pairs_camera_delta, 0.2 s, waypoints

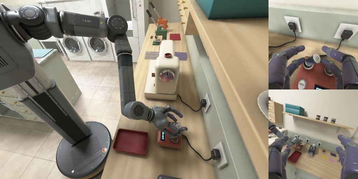R -439 91 243, 100 -3 -1, 1 52 -85, 151, tips 22 -87 176, 22 87 176, -22 87 176, -22 -87 176. L 234 179 641, 87 33 37, 3 71 -71, 52, tips 22 36 176, 22 -36 176, -22 -36 176, -22 36 176. Camera 695, -10 -70 -71

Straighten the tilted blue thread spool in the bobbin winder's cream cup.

R: position x=+0 y=+0 z=+0 | L: position x=+0 y=-4 z=+4 rotation rx=-0.4 ry=+0.5 rz=+0.1 grip=-23 thumb thumb_x=+0 thumb_y=-12 thumb_z=+0 index index_x=+0 index_y=+13 index_z=+0 middle middle_x=+0 middle_y=+13 middle_z=+0 ring ring_x=+0 ring_y=-12 ring_z=+0
